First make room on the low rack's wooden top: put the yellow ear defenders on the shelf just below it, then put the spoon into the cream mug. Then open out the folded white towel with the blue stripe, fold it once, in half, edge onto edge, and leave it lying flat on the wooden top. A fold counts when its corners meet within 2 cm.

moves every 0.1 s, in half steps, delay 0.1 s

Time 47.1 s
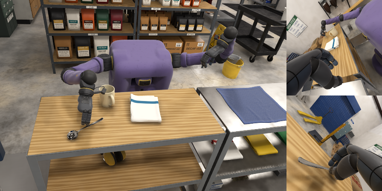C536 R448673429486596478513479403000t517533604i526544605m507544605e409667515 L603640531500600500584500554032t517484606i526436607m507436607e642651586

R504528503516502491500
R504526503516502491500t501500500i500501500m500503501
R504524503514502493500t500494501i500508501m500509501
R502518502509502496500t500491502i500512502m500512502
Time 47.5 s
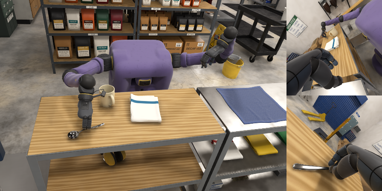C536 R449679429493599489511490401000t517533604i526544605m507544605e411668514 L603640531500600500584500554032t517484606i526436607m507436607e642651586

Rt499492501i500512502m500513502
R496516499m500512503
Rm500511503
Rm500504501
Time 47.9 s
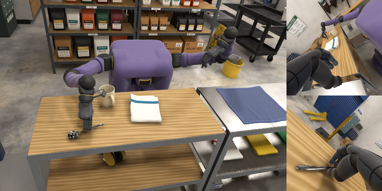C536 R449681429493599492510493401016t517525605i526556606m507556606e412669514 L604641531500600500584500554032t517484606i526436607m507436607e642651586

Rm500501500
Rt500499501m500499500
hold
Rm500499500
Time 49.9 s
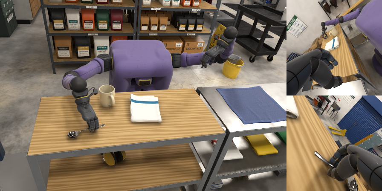C536 R453682432497600494556497417013t517526606i526555606m507555606e412670514 L603641531500600500584500554032t517484606i526436607m507436607e642651586

Rt500506500i500495500m500495500
Rt500506500i500495500m500495500
Rt500501500i500501500m500495500
Rt500504498i500498499m500499499
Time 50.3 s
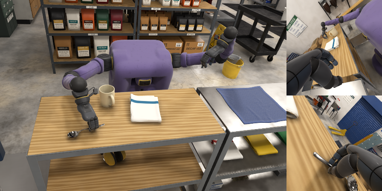C536 R453682432497600494556497417005t517529607i526550607m507550607e412670514 L603641531500600500584500554032t517484606i526436607m507436607e642651586

Rt501508497i500496498m500498499
Rt501512496i500494497m500497498
Rt501510497
hold
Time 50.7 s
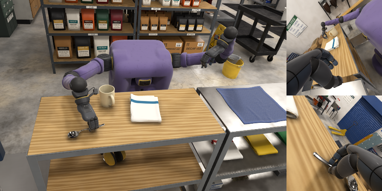C536 R453682432497600494556497417004t517531606i526550606m507550606e412670514 L603641531500600500584500554032t517484606i526436607m507436607e642651586

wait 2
R497488505506502491500
R494478509512502482500
R495474513515504476500e507486497
R495474515515506474500
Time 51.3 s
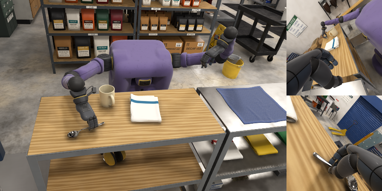C536 R452679433506600500554497416004t517531606i526550606m507550606e412669514 L603641531500600500584500554032t517484606i526436607m507436607e642651586

R493474517515506474500
R493474517516506473500
R495474517516508473500
R494474519516508473500
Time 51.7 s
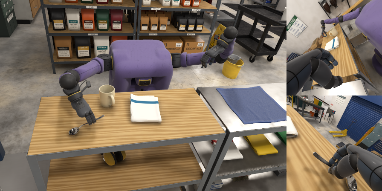C536 R452674437527596511549496413004t517531606i526550606m507550606e411668514 L603641531500600500584500554032t517484606i526436607m507436607e642651586

R494474521516508471500
R492476521516508471500
R492476521516508471500
R495476524516508469500
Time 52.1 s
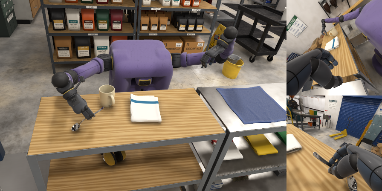C536 R451668441548586520543497410004t517531606i526550606m507550606e408670516 L603641531500600500584500554032t517484606i526436607m507436607e642651586

R495478526514510468500
R493480525514510468500
R493478525514510468500
R495476526513510468500e471520521
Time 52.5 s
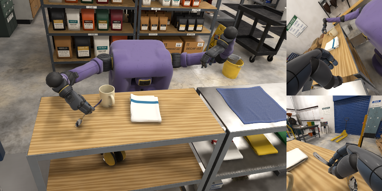C536 R450664446568569525536498407004t517531606i526550606m507550606e401675520 L603640531500600500584500554032t517484606i526436607m507436607e642651586

R495472527511510465500e469520524
R495470526511510467500e473518523
R497480516508506481500
R500492508503502495500
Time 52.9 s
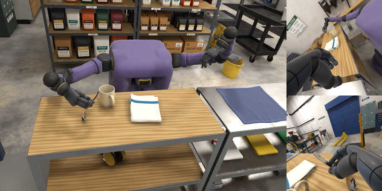C536 R449658450583550524528498404004t517531606i526550606m507550606e396678524 L603640531500600500584500554032t517484606i526436607m507436607e642651586

hold
hold
R502460509500500498500
R507422516501500494500
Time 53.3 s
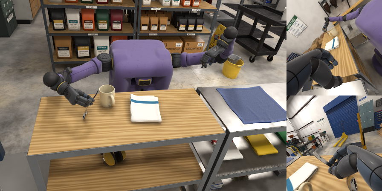C536 R450657451585547524527499404004t517531606i526550606m507550606e395677525 L603641531500600500584500554032t517484606i526436607m507436607e642651586

R510408522501500494500
R511412525501500494500
R518420534502500492500
R528434544502500492500
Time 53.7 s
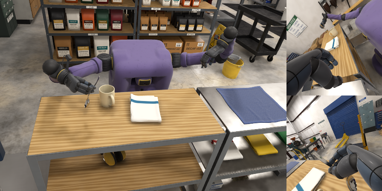C536 R452637456587543524527499404004t517531606i526550606m507550606e398670522 L603640531500600500584500554032t517484606i526436607m507436607e642651586

R538454556501498494500
R542474563e480502518
R546492566500500498500
R546500568501500496500
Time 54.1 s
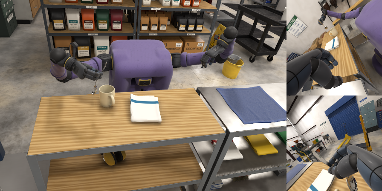C536 R461629468588539525528499404004t517531606i526550606m507550606e394670526 L603641531500600500584500554032t517484606i526436607m507436607e642651586

R546504568501498496500
R543504562
R527502538
hold
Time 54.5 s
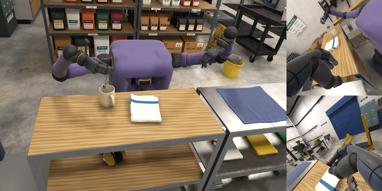C536 R470630481589538526528498404004t517531606i526550606m507550606e391672530 L603640531500600500584500554032t517484606i526436607m507436607e642651586

R499498504
hold
R497500504500500498500
R488514508504500491500
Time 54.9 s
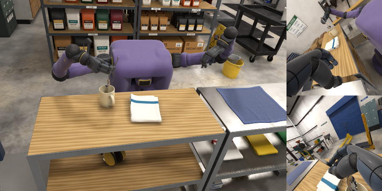C536 R471631482589538526528499404004t517531606i526550606m507550606e390672530 L603641531500600500584500554032t517484606i526436607m507436607e642651586

R479530514506500481500
R474544509507500477500
R475552501509500477500
R478558496509500477500
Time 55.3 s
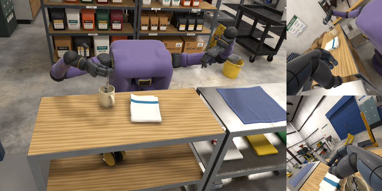C536 R466638483593524527528499404004t517531606i526550606m507550606e382679540 L603640531500600500584500554032t517484606i526436607m507436607e642651586

R481558494509500477500
R482554496507498477500
R486548499506498479500e483506533
R488540498505500485500e489502522
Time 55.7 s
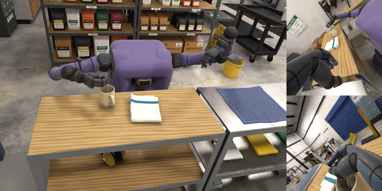C536 R463650482596505529529500404004t517531606i526550606m507550606e377682550 L603640531500600500584500554032t517484606i526436607m507436607e642651586

R492530498504502491500e496510511
R496516501503500495500
Rt501507498i500495498
Rt500502499i500498499m500499499
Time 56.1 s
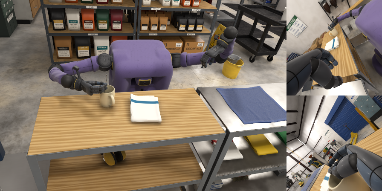C536 R461656481596498528528500404004t517531606i526550606m507550606e376683552 L603640531500600500584500554032t517484606i526436607m507436607e642651586

Rt500499500i500501500m500501500
Rt500497500i500503500m500503500
Rt500495500i500505500m500505500
Rt500494500i500506500m500506500
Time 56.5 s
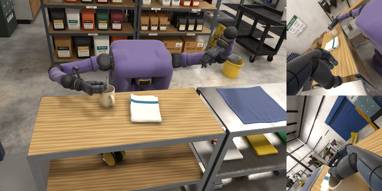C536 R461656481596498528528500404009t516528606i526552606m507552606e376683552 L603640531500600500584500554032t517484606i526436607m507436607e642651586

Ri500504500m500504500
Rt500498500
hold
hold
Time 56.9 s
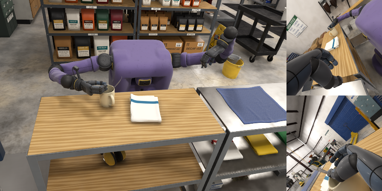C536 R461656481596498528528500404018t516523606i526557606m507557606e376683552 L603640531500600500584500554032t517484606i526436607m507436607e642651586

R499496504
R499488506498500500500e503504496 L499488504e496502487
R498474508e507502495 L498474508e492496478
R498460508e512498492 L498462508498500500500e490484478
R499450506e514492489 L499452506e486472479
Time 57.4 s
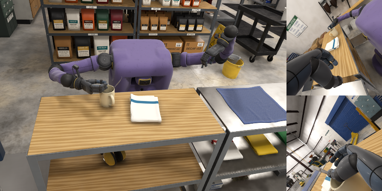C536 R461652482596498528528500404018t516523606i526557606m507557606e377682551 L603637532500600500584500554032t517484606i526436607m507436607e641650583

R499444504e518492483 L499444504e479466473
R500452502e517492485 L500452502e482468480
R500464502e514488491 L500464500e488470489
R500466502e513486494 L500466502e489472494
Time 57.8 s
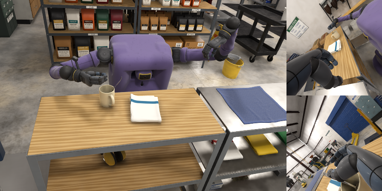C536 R461641482596498528528500404018t516523606i526557606m507557606e380679549 L603626532500600499584500554032t517484606i526436607m507436607e638642580

R500458502498500500500e516482491 L499460504e487468491
R501458504e516480491 L500458502e485466491
R502464502e516482493 L500464502e487468493
R500464500e518482493 L500464500e489468496
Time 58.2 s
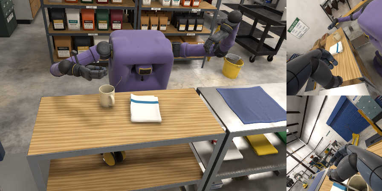C536 R461634482596498528528499404018t516523606i526557606m507557606e382676549 L603619532500600499584500554032t517484606i526436607m507436607e636637579

R500460500e520480492 L500460500e488462498
R500458502e522480492 L502458502e489458502
R502466500e522484492 L500466500e493460505
R500476500502500500500e522490494 L500478498502500500500e497470505
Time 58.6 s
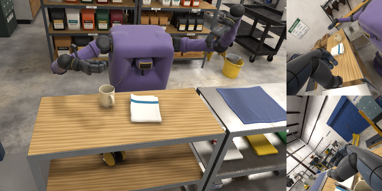C536 R461625482596498528528499404018t516523606i526557606m507557606e387670547 L603609532500600499584500554032t517484606i526436607m507436607e633626579

R500492500e520504494
Re511508494
hold
hold
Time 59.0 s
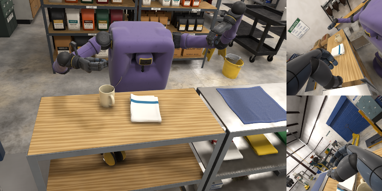C536 R461624481596498528528501404018t516523606i526557606m507557606e389671547 L603608531500600500584500554032t517484606i526436607m507436607e634625580

L499494504
R503494505498500502500 L497498504
R519494506492492511500 L490508498498496502500e505504505
R535496509486482518500t501499500i500501500m500501500 L485516493495490503500e513510517
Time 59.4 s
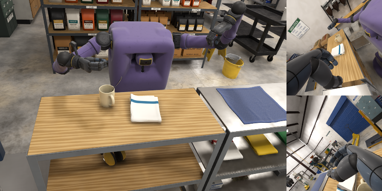C536 R462623481596500529529500404018t516523606i526557606m507557606e390670545 L603608531500600500584500554032t517484606i526436607m507436607e634625581

R540496512484480521500 L484522491493488503500e517510526
R540496512483480523500 L481524492493490505500e516506524
R540494512483480523500t500499500 L479522492495490505500
R540496512483480523500t500499500i500501500m500501500 L480522490495490505500
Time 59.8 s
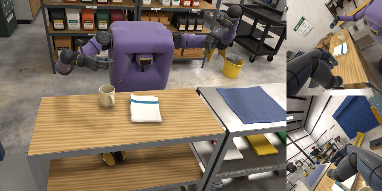C536 R470624484588520542544494410020t517523606i526558606m507558606e397666536 L599614528497600495579505561032t517484606i526436607m507436607e638628586

R540494512483480523500 L480522490493490505500
R542496514483480523500t500499500i500501500m500501500 L481520492493488503500
R542496514481480523500t500499500 L481520492495488503500
R540496512483480523500t500499500i500501500m500501500 L479522492495490505500
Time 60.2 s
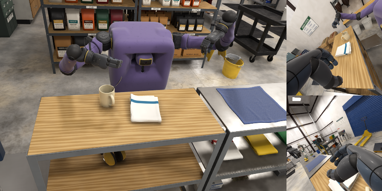C536 R479624486576540552559493419022t517522606i526559607m507559607e406659528 L594619525495599491574510567032t517484606i526436607m507436607e639631587

R542496512483478523500t500499500 L479524492495490505500
R542496514484478521500t500499500i500501500m500501500 L481522492493490505500
R542496514484480521500t500499500 L482520490493490505500
R540496514483480523500t500498500i500501500m500501500 L480520490495490503500t500499500i500501500
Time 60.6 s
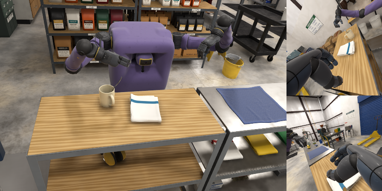C536 R487624488560557556571494430023t517521606i526560607m507560607e413654523 L591624523493599487569515571032t517484606i526436607m507436607e640634589

R540498512481480523500 L479522492495490503500
R540498512482480521500i500501500m500501500 L479524492493488505500
R540500514484480521500 L479522492493488505500
R540502514483480523500t500499500i500501500m500501500 L479522492495490505500
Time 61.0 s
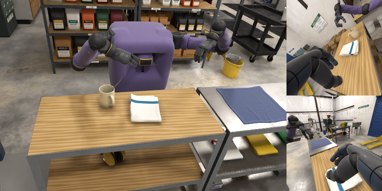C536 R497625491537575555583500444026t517519606i526561607m507561607e426644518 L586630520491598481561521577031t517483606i526437607m507437607e641638590

R536504511483480523500 L480522490495490503500
R536506511483480523500t500499500i500501500m500501500 L480522490493490503500
R535508511483480523500 L477520491493490505500
R535510511482480521500t500499500i500501500m500501500 L479522492495490505500
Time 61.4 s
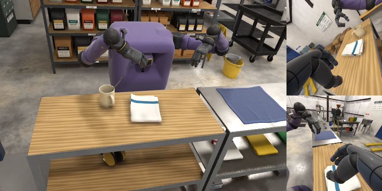C536 R505627493514586549590509458028t517519606i526562607m507562607e438636517 L581636517489597476554526580031t517483606i526437607m507437607e642641591

R533512511482480521500 L480522490495490503500
R533518509484480521500 L478522489495490503500
R541528510482478519500 L477522491493488505500e498504498
R549540512480476517500e540486504 L479522492493488505500e498508498
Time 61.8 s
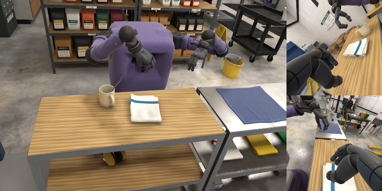C536 R513631494493592538594520471029t516518606i526563607m507563607e448631517 L577641514488595472546530583031t517483606i526437607m507437607e642642590

R547550509479476514500e532484504 L479520492493490503500e498512491
R542556506479476514500e526488505 L478522489495490503500
R538564503479476514500e532500502 L478522489495490503500
R536568501479476514500 L477522491495490505500
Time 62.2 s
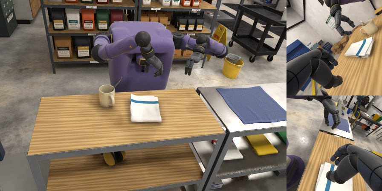C536 R523643494476595520595528485029t516518606i526563607m507563607e454629518 L572647511488593467538535585031t517483606i526437607m507437607e641645588

R534570503481476515500 L477522491493490505500
R534570503481476515500 L478522489493488503500
R535570501479476514500 L478522489495488503500
R531566500481478513500 L479520492495490503500
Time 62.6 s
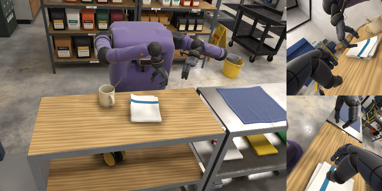C536 R530657494464593502593536496029t516518606i526563607m507563607e461633518 L569651509488592462531540586031t517483606i526437607m507437607e639647586

R516540501488486508500 L486510497
R504510503 L494502501
hold
hold
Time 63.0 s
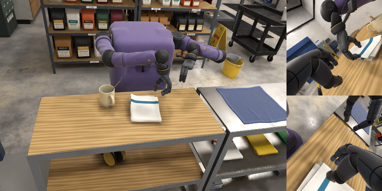C536 R534667493458590490591542502029t516518606i526563607m507563607e465636519 L566654508488591459526542587031t517483606i526437607m507437607e638650583

L498498502
hold
R496498501 L498498502
L500498502
R496496501
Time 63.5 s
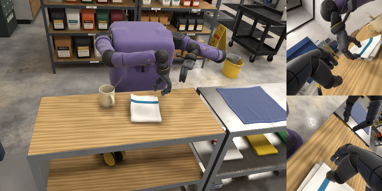C536 R534667493459590490591542502029t516518606i526563607m507563607e465636519 L566655508488591460526542587031t517483606i526437607m507437607e638650583

hold
hold
hold
R494518501
R490540498
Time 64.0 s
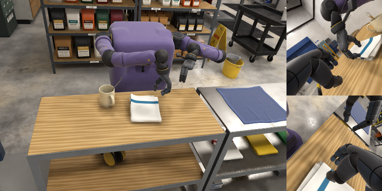C536 R534667493459591490591542502029t516518606i526563607m507563607e465636519 L566655508488591460526542587031t517483606i526437607m507437607e638650584

R489548496500502500500
R488542498e489520496
R486526499
R485506501
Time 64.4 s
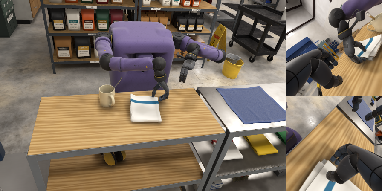C536 R531677492458590490591542501029t516518606i526563607m507563607e461642518 L566655508489591460526542587031t517483606i526437607m507437607e638650584

R487494504
R487490502t500501500i500499500m500499500
R489488502t501505499i500496499m500498499 L498498502
R489488502t500504500i500496500m500496500
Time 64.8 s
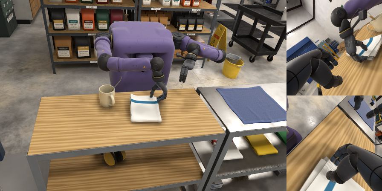C536 R529677492459590490591542501028t516518606i526562607m507562607e459642517 L566655508489591459526542587031t517483606i526437607m507437607e638650584

R487492502t501510498i500493498m500496499
R485494501t500503500i500496500m500496500
R485496501t500505499i500496499
R487498502t501514496i500489497m500495499
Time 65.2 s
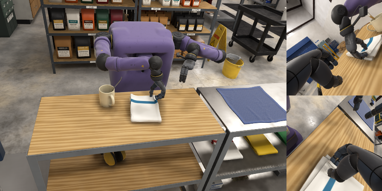C536 R527675491459590490591542501015t517526605i526557606m507557606e457641517 L566655508489591460526542587031t517483606i526437607m507437607e638650584

R489498502t500501500i500498500m500499500
R493498503t501512496i500490496m500495499
R498500502t503522489i500482491m500491497
R502502500t504528485i500479489m500489496
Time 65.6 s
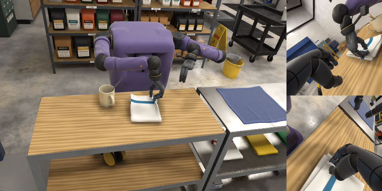C536 R526675491459590490591542501000t518537602i526549604m507549604e456642517 L566655508489591460526542587031t517483606i526437607m507437607e638650584

R504500503i500481489m500491496
R502498502t503524486i500480489m500491496
Rt503524486m500490496
Rt503525486m500489496
Rt503525485i500479488
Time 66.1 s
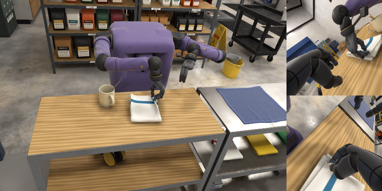C536 R526676491458590490591542501000t518538602i526549605m507549605e456642517 L566655508489591460526542587031t517483606i526437607m507437607e638650584

Rt504526484i500478487m500488495
hold
Ri500478487
R495494503500500498500t504527484
R480474508502500490500
R465454511504500482500i500478486m500488494
R457444512506498479500
